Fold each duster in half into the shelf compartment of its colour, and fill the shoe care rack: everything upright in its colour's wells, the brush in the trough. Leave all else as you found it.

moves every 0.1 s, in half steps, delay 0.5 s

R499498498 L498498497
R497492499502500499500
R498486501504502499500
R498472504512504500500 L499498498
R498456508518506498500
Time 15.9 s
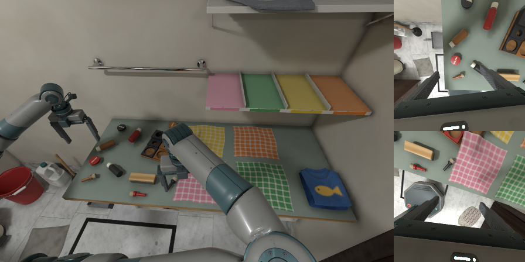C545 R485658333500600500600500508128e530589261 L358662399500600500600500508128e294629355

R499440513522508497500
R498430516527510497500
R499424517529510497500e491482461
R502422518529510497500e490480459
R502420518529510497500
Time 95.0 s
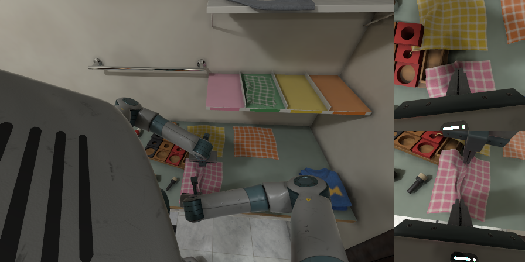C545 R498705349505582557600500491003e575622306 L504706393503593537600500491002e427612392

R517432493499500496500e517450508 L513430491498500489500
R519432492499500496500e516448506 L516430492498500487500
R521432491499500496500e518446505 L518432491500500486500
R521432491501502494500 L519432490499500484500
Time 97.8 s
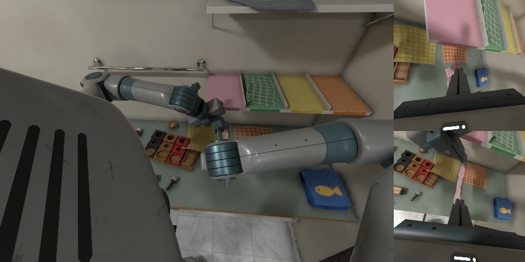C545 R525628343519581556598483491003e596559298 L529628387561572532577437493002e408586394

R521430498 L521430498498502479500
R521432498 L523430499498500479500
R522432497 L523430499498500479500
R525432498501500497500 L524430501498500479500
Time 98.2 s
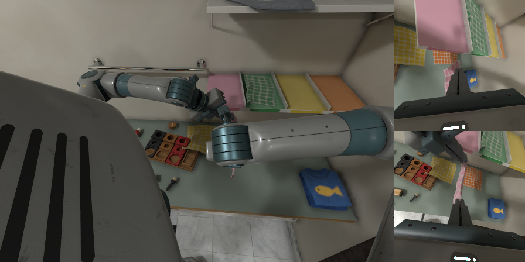C545 R529616343520581556598482491003e599550292 L533616387570564531569428494002e407583394

R523432499 L522430500500500481500
R521432498e506482480 L521430498500500481500e503490501
R519436500e507468467 L518434498500500481500
R518442498499500498500 L516442499500500481500
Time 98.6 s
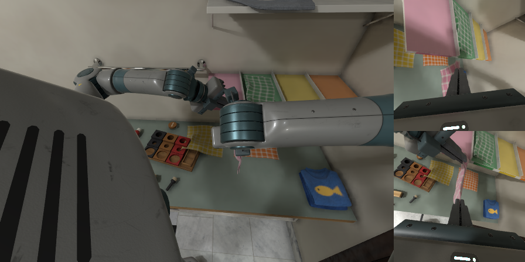C545 R532604343521580556598481491003e601543286 L537605387577556530560420495002e406582394

R513454498 L513454498500500486500
R509466499 L511466498501500490500
R506482498502500499500
R503490498 L503490498
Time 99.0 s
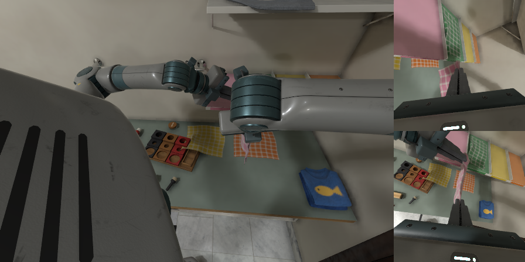C545 R536593343522580556598480491003e603538281 L540593388583547530551414495002e407580394

L501496497499500498500
hold
hold
hold
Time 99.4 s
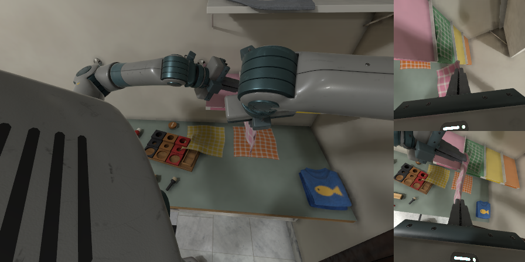C545 R538586344522580555597479491003e603534277 L543586388586541530544410496002e407580394

hold
hold
hold
hold
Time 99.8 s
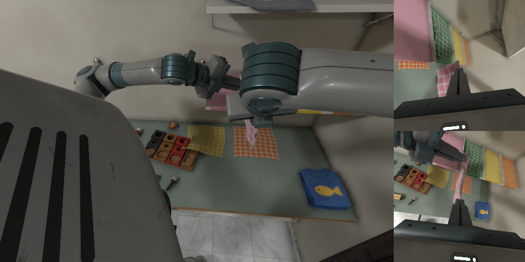C545 R539585344522580556597479491003e603534277 L543585388587540529543410496002e407580394

R501498504 L501498504
R501498516 L503498515
R504500531 L505498530
R505502544 L506500542
R509502557 L507500555e493502500
R508502564 L507500562e493502500
R509502568 L509498568e496500501
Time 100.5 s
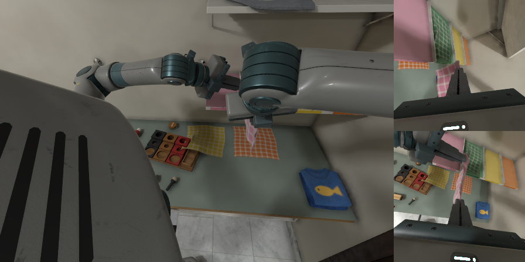C545 R539585345522580556597479491003e603534278 L543585389587540529543410496002e407581394

R508502571 L510498570501500497500e498502501
R508502571 L508496571
R507502569 L508498571
R507500569 L507498569
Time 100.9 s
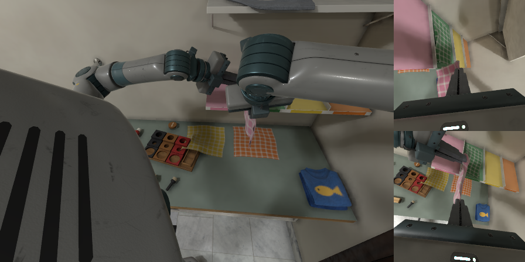C545 R540586354522580555597479491003e601536281 L544586398587540529543410496002e405581393

R507500569 L509500568
R507500569 L509500568
R510502570501500497500 L510500570
R510500570 L508500571
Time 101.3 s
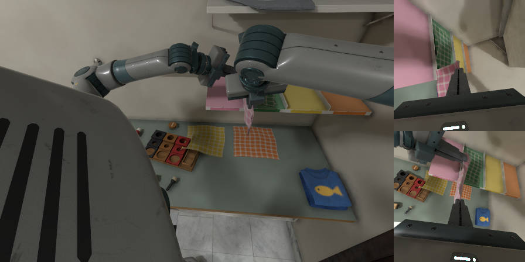C545 R541586367522580555597479491003e599539287 L546586411587540529543410496002e405581393

R510498573 L507500569e520500506
R508500571 L507502569e522500505
R510502570502500499500 L507500569e526500507
R509502568 L507502569e530504506
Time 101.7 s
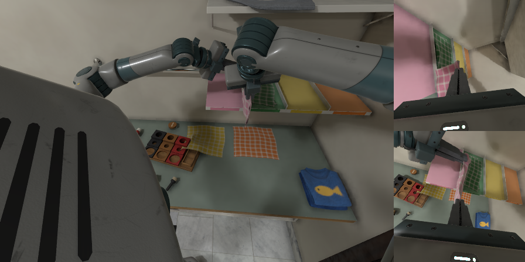C545 R542587380523580555597479491003e595542292 L547586424587540529542410496002e407581394

R510502570502500496500 L507502572e533504507
R507500569 L508502571
R507500569 L507500569
R506500563e455510534 L507500565
